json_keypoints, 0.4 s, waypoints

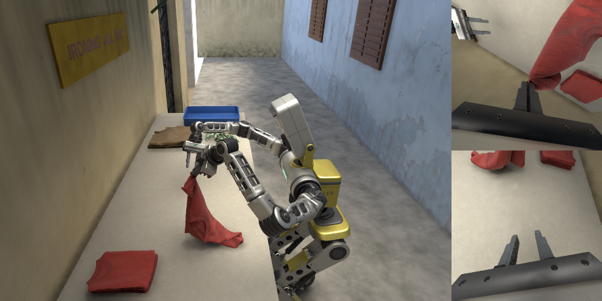R 555 -165 146, 14 63 -76, 93 17 32, 33. L 508 181 319, 57 -44 -70, 14 89 -44, 3. Base. Camera 428 1203 923, -3 -89 -45, -100 4 -1
{"right": {"points": [537.2, -241.3, 237.0, 529.6, -170.0, 137.2, 579.4, -161.0, 154.1]}, "left": {"points": [440.2, 233.7, 402.7, 509.8, 191.4, 313.9, 506.7, 171.3, 323.9]}, "base": [0.0, 0.0, 0.000]}

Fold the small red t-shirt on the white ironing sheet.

{"right": {"points": [529.9, -239.9, 254.0, 508.5, -154.5, 168.1, 560.5, -148.0, 178.3]}, "left": {"points": [404.4, 236.4, 465.1, 472.7, 178.9, 383.9, 468.0, 158.7, 398.3]}}
